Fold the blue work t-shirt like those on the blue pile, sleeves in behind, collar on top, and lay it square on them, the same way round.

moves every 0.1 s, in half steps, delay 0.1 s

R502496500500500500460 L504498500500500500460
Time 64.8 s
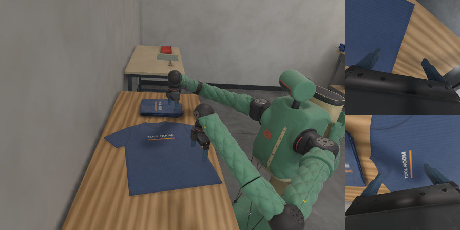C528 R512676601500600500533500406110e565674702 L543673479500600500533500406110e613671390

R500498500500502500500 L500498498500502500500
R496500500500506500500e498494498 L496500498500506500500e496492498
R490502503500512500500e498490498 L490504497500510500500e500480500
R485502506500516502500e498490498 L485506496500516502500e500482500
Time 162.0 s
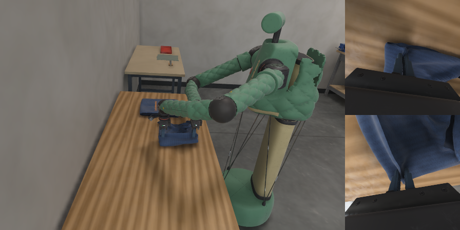C528 R548712582500600500496500600012e555666707 L498712576499600500495500600004e566609481

R503454508 L503454508e494486505
R503450508 L501450510e492482505
R503448508 L501446512e493482507
R503448510 L503446512
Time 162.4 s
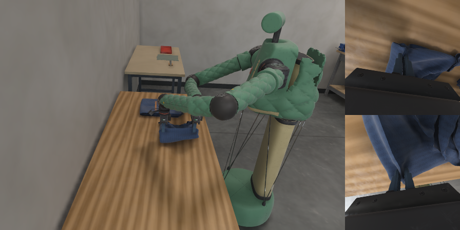C528 R548703583500600499496501600012e553663708 L498704578499600500495500600004e566605480

R501440510e480450502 L501442512
R503448512e471444507 L504448514
R501444510e477450507 L502446514e491484509
R501444512e484458504 L500444516
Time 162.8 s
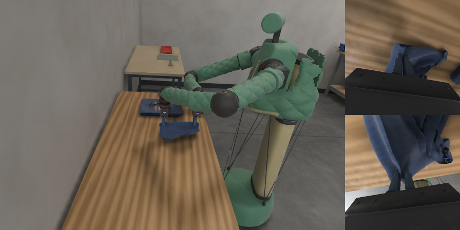C528 R548692585499600500496500600012e549652710 L498692580499600500495500600004e566601480

R504444514e483448508 L502444518
R504446514e479436510 L504446518
R502446514e483444508 L502444518
R502446514e489462507 L502444518
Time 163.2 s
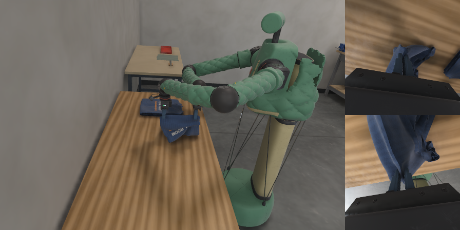C528 R548681587499600499496500600012e545640713 L498681583500600499495501600004e565597481

R502446516e487448511 L500446518
R502446518e485432514 L502446518
R502446516e489442511 L502446520
R504444516 L502444520
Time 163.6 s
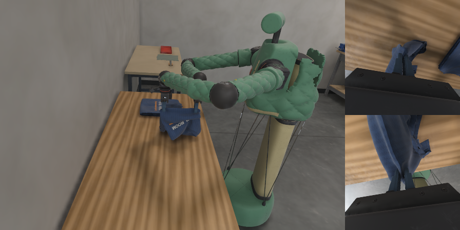C528 R548670590499600500496500600012e542627716 L497670587500600499495500600004e564592482

R504446516 L502444520
R502448516 L502446518
R502446518e495454511 L502446518
R502446518e494430515 L502446518
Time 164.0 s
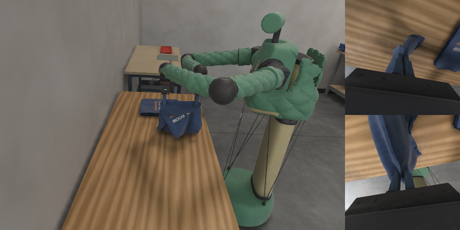C528 R548658594500600499496500600012e541620718 L497658591500600500495500600004e563588484

R502444518e496436515 L502444520
R502446518e499462512 L502446520
R502446518e499476512 L500446520
R502448518 L502448520e486482520
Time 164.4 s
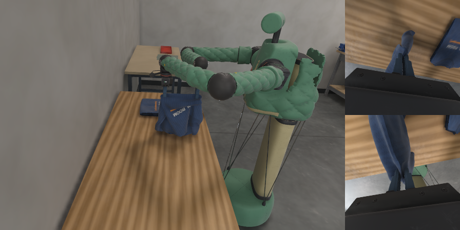C528 R548648597500600500496500600012e541608722 L497648594500600499495501600004e561584486

R502452516 L502452518
R502452514e501456512 L500450516e487486513
R504464514e504446514 L504464514e487496513
R503464512e503452512 L503464512e489492513
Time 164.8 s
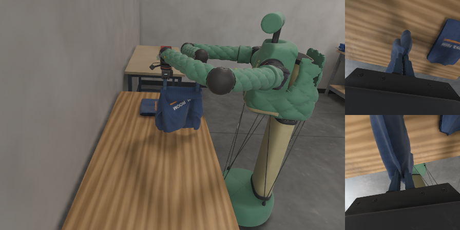C528 R548638600500600500496500600012e541598725 L497638598500600500495500600004e560580489

R503470510 L503468510e490488515
R503474510 L503474510
R501480508 L503478510
R503484506 L503484508
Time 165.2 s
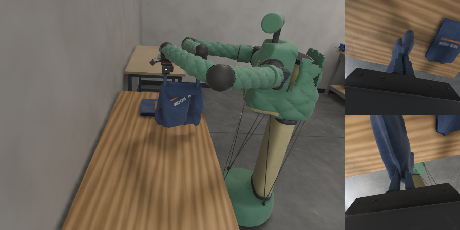C528 R548633602500600499496500600012e542594726 L497633599500600499495501600004e559577490

hold
L502494502
hold
hold
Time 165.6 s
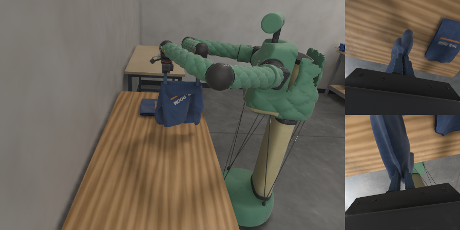C528 R548632602500600500496500600012e542593726 L497632600500600500495500600004e559577490

R502496504
hold
hold
hold
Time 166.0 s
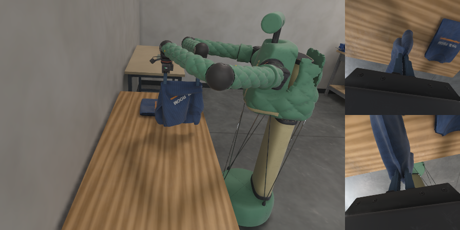C528 R548632602500600500496500600012e542593727 L497632600500600499495501600004e559577490

hold
hold
hold
hold
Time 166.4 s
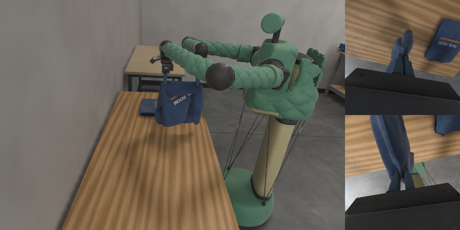C528 R548632602500600500496500600012e542593727 L497632600500600500495500600004e559577490

hold
hold
hold
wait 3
R504496502506500499500 L504496502506502499500
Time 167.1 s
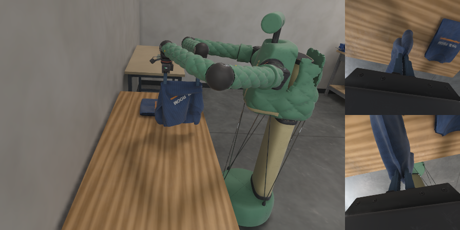C528 R548632602500600500496500600012e542593727 L497632600500600499495500600004e559577490

R504494500512498499500 L504494502512502499500
R502492498520498500500e498450464 L504494500520500500500
R502494500526500501500e503416455 L502494500526500501500
R504492502530500503500e508398447 L502494500530500503500
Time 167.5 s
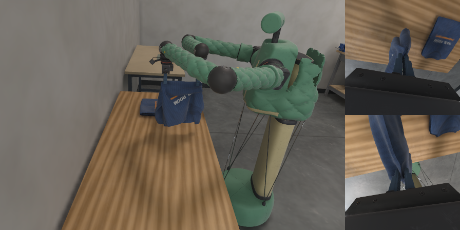C528 R548632602500599513495487599012e542582720 L497631600500599513496487599004e563581485

R504492502532500502500e511406438 L504492502532500502500
R502490504532500502500e515410436 L504492504532500502500
R502492504532500502500e519416432 L502494504532500500500
R502494504532500502500e522418425 L500494504532500500500
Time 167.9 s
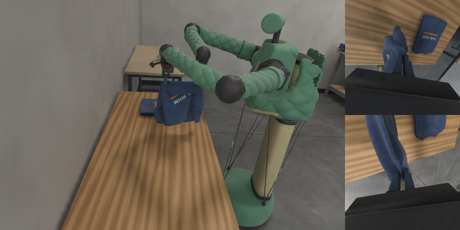C528 R548631602499593536496464593012e546561707 L497631599499593536496464593004e570587477

R502494504530500503500e526424421 L500494504532500502500
R502492504532500502500e529428414 L502494502534498502500
R502492502532500502500e533436412 L504494502532500500500
R502492502530500503500e536442409 L504494502532500500500
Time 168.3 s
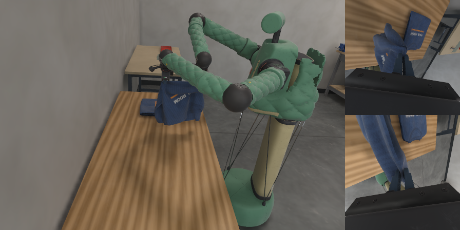C528 R548630602497581559496441581011e552543690 L497630600498581559497441581004e577594471

R502494502528498501500e537452413 L502494502528500503500
R502494504522500502500e530464424 L502494504522500502500
R502494504516500502500e520480443 L502494504516500500500
hold
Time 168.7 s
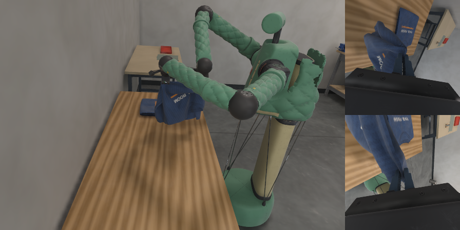C528 R548630602497572570497430571011e560533677 L497630599498572570497430572004e582598467

hold
hold
hold
L504496502
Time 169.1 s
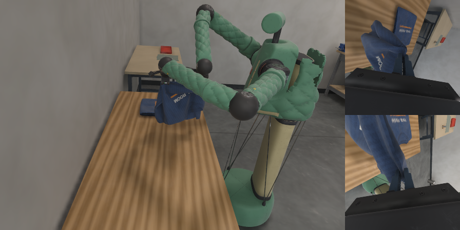C528 R548630602497571570497430571011e560533677 L497630600498571570497430571004e582598467

hold
R506498499 L506496501
L506496503
hold
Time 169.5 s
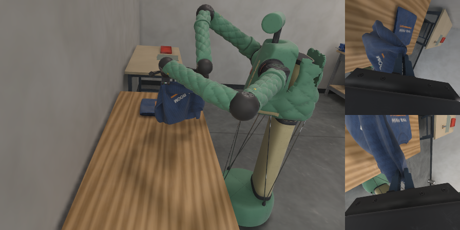C528 R548630602497571570497430571011e560533676 L497630599498571570497430571004e582598467

hold
hold
hold
hold
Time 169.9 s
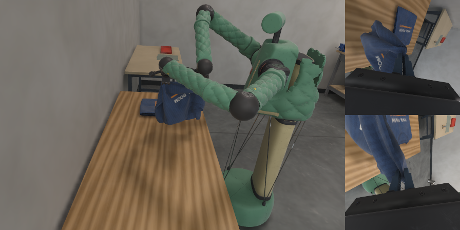C528 R548630602497571570497430571011e560533676 L497630600498571570497430571004e582598467

hold
hold
hold
hold
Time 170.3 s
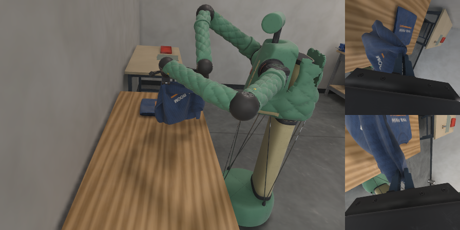C528 R548630602497571570497430571011e560533676 L497630600498571570497430571004e582598467

hold
hold
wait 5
B500501500
B499505502
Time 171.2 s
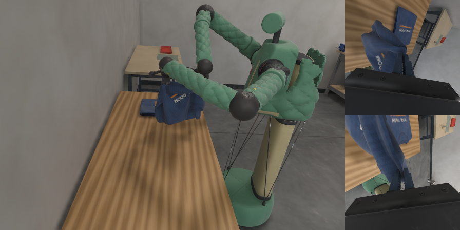C528 R548630602497571570497430571011e560533676 L497630600498571570497430571004e582598467

B498510503
R504496496502500500500 B497515504
B496519506
B496524508
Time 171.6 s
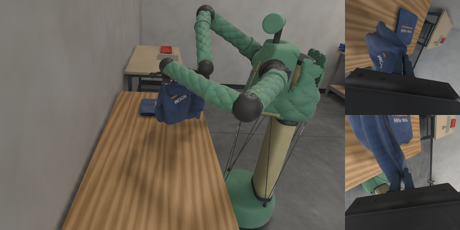C528 R549630594496571571496429571011e560533667 L498630591497571570496430571004e585598459

B495528509
B494532510
B493536512
B492539513
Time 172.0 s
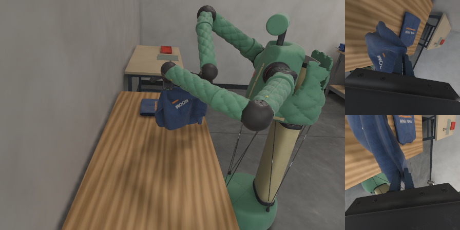C528 R551630576494571570493429571011e560533650 L500630572495571570494430571004e591598443

B492540513
B492543514
B492544514
B491545514
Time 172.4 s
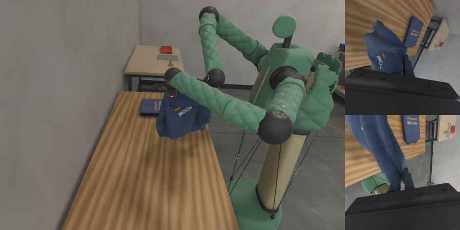C528 R555630553491571570491429570011e561533628 L504630547492571570491430570004e600598422

B491544514
B491544515
R504496504 B492542514
B492541513
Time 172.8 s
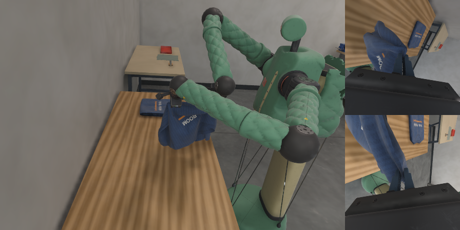C528 R560630526488571570488429570011e562533604 L510630517488571570488430570004e610598400

B493538512
B493535512
B494532511
B495529509
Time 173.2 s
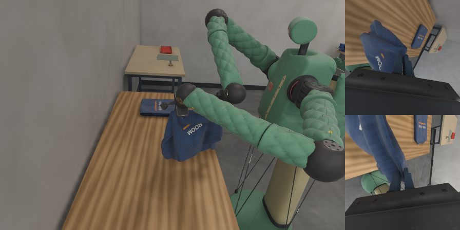C528 R564630509486571569486429569011e564533585 L515630499486571569486429569004e619598382

B495525508
B496519506
B497514505
B498509503
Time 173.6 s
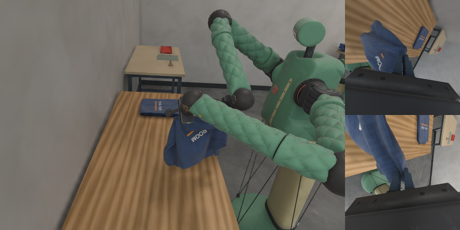C528 R568630498484571569484429569011e566533574 L518630486485571569484429569004e625598372

B499505501
hold
hold
hold
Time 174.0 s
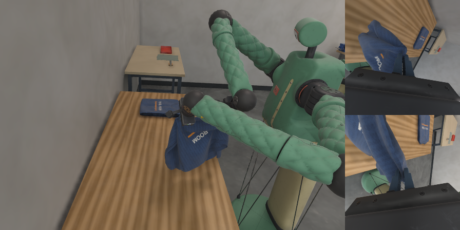C528 R568630497484571569484429569011e566533572 L518630486485571569484430569004e625598371

hold
hold
hold
hold
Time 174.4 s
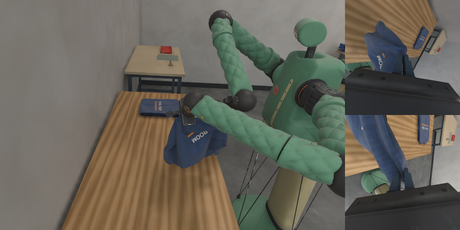C528 R568630497484571569484429569011e566533572 L518630486485571569484430569004e626598370

hold
hold
hold
hold
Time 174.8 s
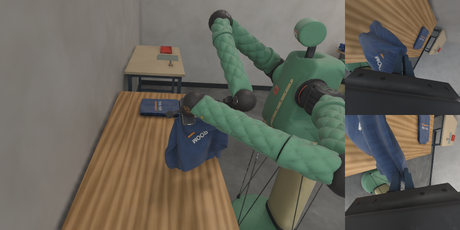C528 R568630497484571569484429569011e566533572 L518630486485571569484430569004e626598371

hold
hold
hold
hold
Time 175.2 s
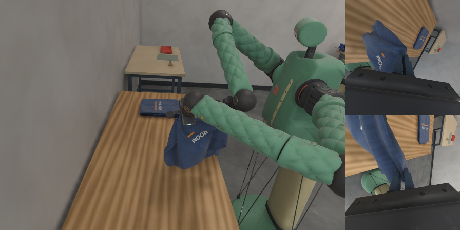C528 R568630497484571569484429569011e566533572 L518630486485571569484430569004e626598370

hold
hold
hold
hold
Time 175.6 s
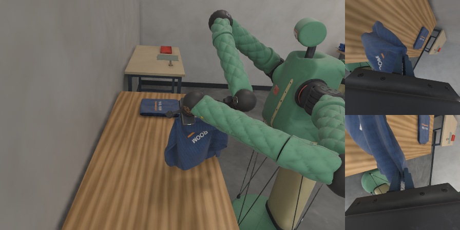C528 R568630497484571569484429569011e566533572 L518630486485571569484430569004e626598371

hold
hold
hold
hold
